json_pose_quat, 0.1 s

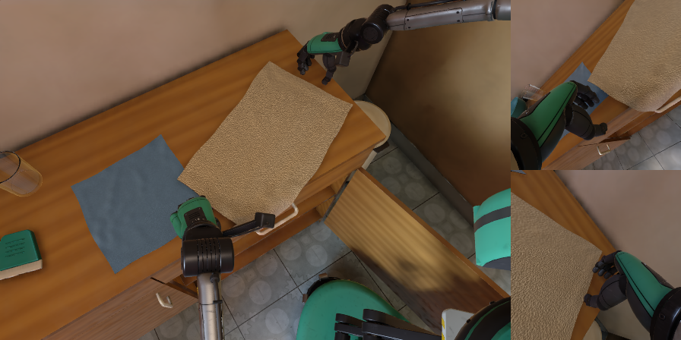R 366 -654 863, 1 2 -100, 92 -38 0, 49, tips 15 15 125, 21 78 126, 4 79 125, -12 79 122, -28 81 109. L 515 -197 864, 0 1 -100, -64 77 1, 45, tips 15 -17 124, 21 -77 126, 4 -76 125, -12 -78 122, -28 -80 109. Camera 372 -41 1518, 11 -42 -90, -97 -24 -1
{"right": {"position": [0.366, -0.654, 0.863], "rotation": [0.006, -0.832, -0.555, -0.008], "gripper": 0.049, "thumb": [0.015, 0.015, 0.125], "index": [0.021, 0.078, 0.126], "middle": [0.004, 0.079, 0.125], "ring": [-0.012, 0.079, 0.122], "little": [-0.028, 0.081, 0.109]}, "left": {"position": [0.515, -0.197, 0.864], "rotation": [0.001, 0.339, -0.941, -0.005], "gripper": 0.045, "thumb": [0.015, -0.017, 0.124], "index": [0.021, -0.077, 0.126], "middle": [0.004, -0.076, 0.125], "ring": [-0.012, -0.078, 0.122], "little": [-0.028, -0.080, 0.109]}}

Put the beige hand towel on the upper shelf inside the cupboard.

{"right": {"position": [0.368, -0.655, 0.860], "rotation": [0.004, -0.833, -0.553, -0.007], "gripper": 0.048, "thumb": [0.015, 0.016, 0.125], "middle": [0.004, 0.078, 0.126], "ring": [-0.012, 0.078, 0.122]}, "left": {"position": [0.515, -0.205, 0.862], "rotation": [-0.002, 0.351, -0.936, -0.001], "gripper": 0.044, "little": [-0.028, -0.081, 0.110]}}
